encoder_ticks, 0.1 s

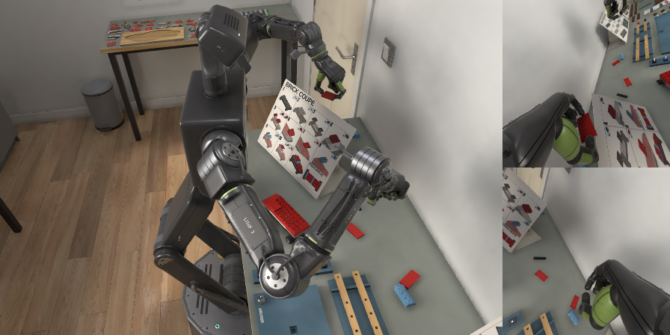R joints 53 59 -21 114 85 -92 2, 440 -271 325, 0 0 -100, 77 64 0, 0, tips 17 37 106, 18 57 108, 6 43 74, -10 40 66, -22 39 60. L joints 117 75 -96 129 98 -64 16, 385 213 333, 1 -2 -100, -75 66 -2, 27, tips 17 -18 107, 16 -75 108, 7 -45 63, -10 -42 56, -22 -42 51. Torso joints 465. Base. Camera 155 -931 1061, -4 74 -68, 100 0 -5
2654,2722,1804,3346,3013,997,2071,0,17,37,106,18,57,108,6,43,74,-10,40,66,-22,39,60,3377,2903,951,3518,3163,1325,2227,27,17,-18,107,16,-75,108,7,-45,63,-10,-42,56,-22,-42,51,465,0,0,2048

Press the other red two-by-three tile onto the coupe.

2654,2722,1803,3346,3013,997,2071,0,18,36,107,18,57,108,6,43,75,-10,40,66,-21,39,59,3376,2903,950,3518,3162,1325,2226,12,16,-26,105,18,-66,105,7,-45,63,-10,-42,57,-21,-42,51,465,-48,-33,2006
